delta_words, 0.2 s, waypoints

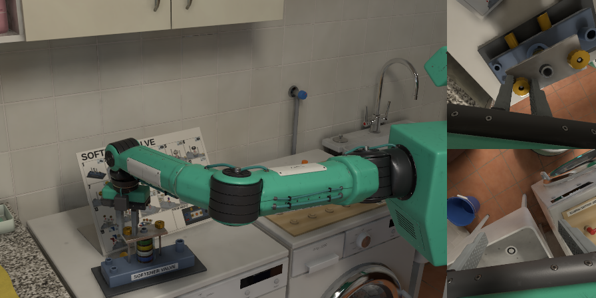R 819 652 1760, 0 100 0, -97 0 -26, 110. L -230 724 1269, 0 100 2, 98 0 -19, 25. Base. Camera 869, 1 37 93, 100 -2 0

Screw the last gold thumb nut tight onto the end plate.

R near 1 tipaway 0 L near 2 cw 27 tipleft 1 close 13 B500500500
